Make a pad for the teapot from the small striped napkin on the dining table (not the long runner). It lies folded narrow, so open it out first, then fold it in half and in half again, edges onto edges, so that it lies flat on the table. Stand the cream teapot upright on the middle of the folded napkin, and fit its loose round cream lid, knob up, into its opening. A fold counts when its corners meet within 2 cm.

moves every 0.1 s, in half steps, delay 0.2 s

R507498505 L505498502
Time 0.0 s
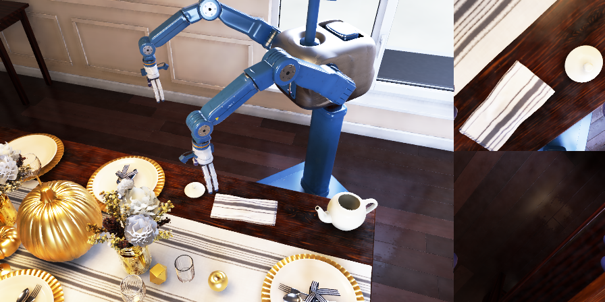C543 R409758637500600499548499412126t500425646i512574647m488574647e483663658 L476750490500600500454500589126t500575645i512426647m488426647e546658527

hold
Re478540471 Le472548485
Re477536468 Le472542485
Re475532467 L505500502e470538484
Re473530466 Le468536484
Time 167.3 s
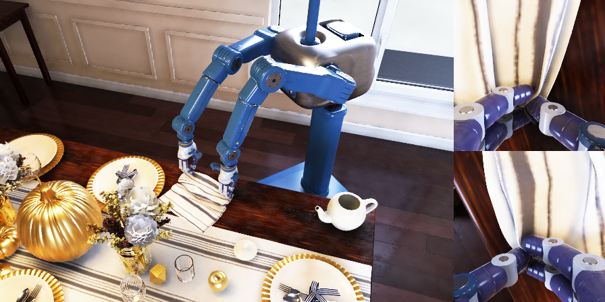C543 R455799543505599490439495421000t500492646i512502647m488503647e502691597 L497799511499600499558502581000t500507646i512495648m488495647e537669532

R505432504488498493500 L502434505512502503500
R508424508487496494500 L506426511514500504500
R507414510486494496500 L507416518514496504500
R502404510486490498500 L507404523514492502500
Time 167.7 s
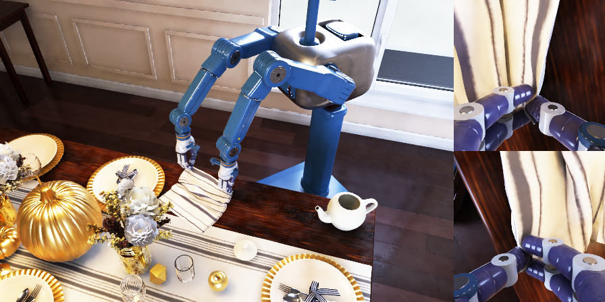C543 R454785544509598481440490420000t500492646i512502647m488503647e503681599 L497785512496600507559497581000t500507646i512495648m488495648e542660532

R500398509487488499500 L508398527514490502500
R501396512487486501500 L509398530517488501500
R503396512487486501500 L510396533517486501500
R501396512488486503500 L510396533518486499500
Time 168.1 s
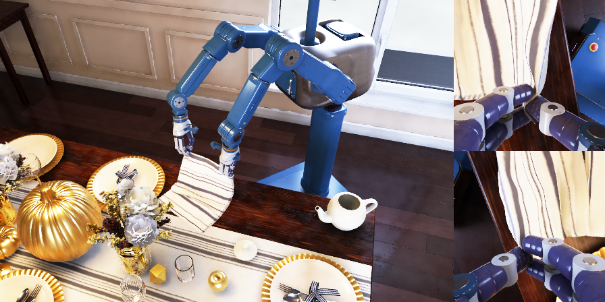C543 R453764546510596472447482417000t500492646i512502647m488503647e506665604 L498764518494598517552488585000t500507646i512495648m488495648e552646535

R501396513488488503500 L510396533518488499500
R500400515488488503500 L510402533518488499500
R499402517491486505500 L507402538516486498500
R501410518495486507500 L506408542512486497500
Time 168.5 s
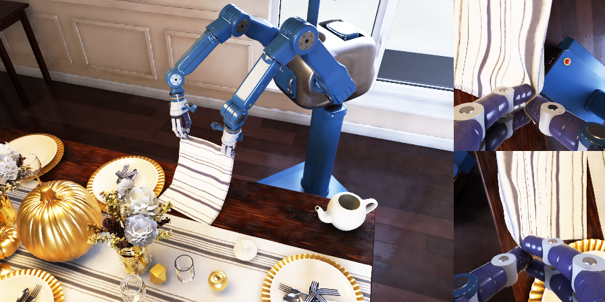C543 R452742548510593465456473415000t500492646i512502647m488503647e511653610 L499742525492596528544478587000t500507646i512495648m488495648e563636540

R502418521498488510500 L507418544511488496500
R501422522501488513500 L508422547511488496500
R502424521501486512500 L508424547509486495500
R502426521501486512500 L506428546509486495500
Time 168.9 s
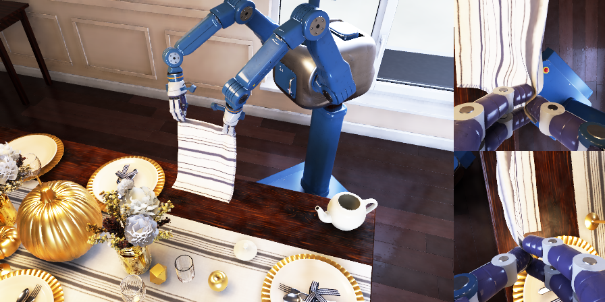C543 R451727552506593465465469412000t500492646i512502647m488503647e517644616 L500727533491594533535472589000t500507646i512495648m488495648e571629549

R502442516502490510500 L505442537509490495500
R503462512501494507500 L504460526506494496500
R504480506 L502480514
hold
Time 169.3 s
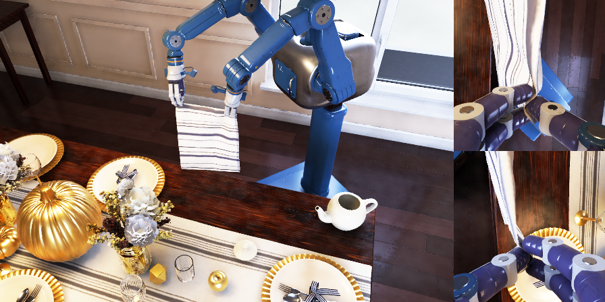C543 R450714556502594466474467409000t500492646i512502647m488503647e521639619 L501714541492593537527466590000t500507646i512495648m488495648e576627558

hold
hold
hold
hold
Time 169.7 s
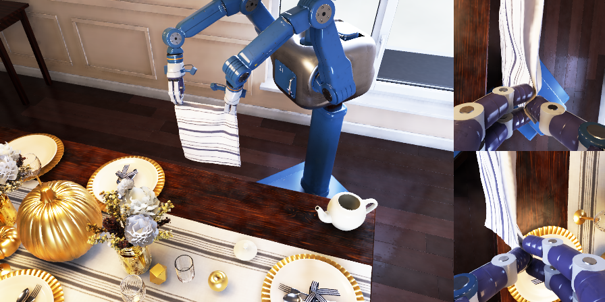C543 R450714556502594466474468409000t500492646i512502647m488503647e521639620 L501714541492592538527466590000t500507646i512495648m488495648e576627558

hold
hold
R508498501 L505498504
hold
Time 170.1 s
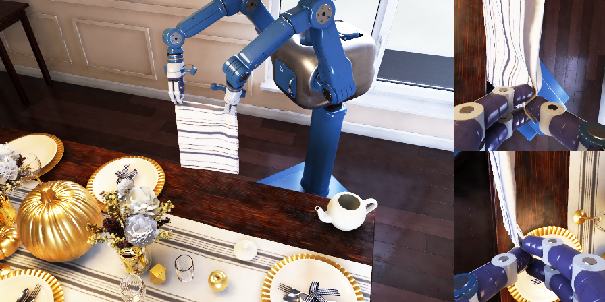C543 R450714556502594466474468409000t500492646i512502647m488503647e521639620 L501714541492592538527466590000t500507646i512495648m488495648e576627558

hold
hold
hold
hold
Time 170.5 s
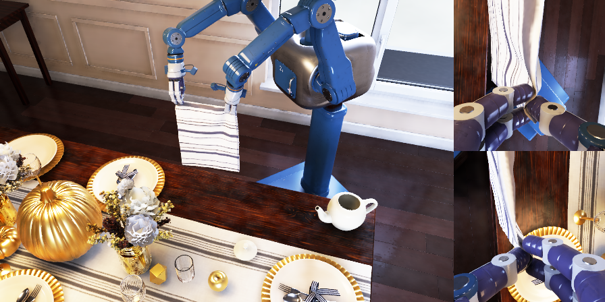C543 R450714556502594466474468409000t500492646i512502647m488503647e521639619 L501714542492592538527466590000t500507646i512495648m488495648e576627558

hold
R505498502
hold
hold
hold
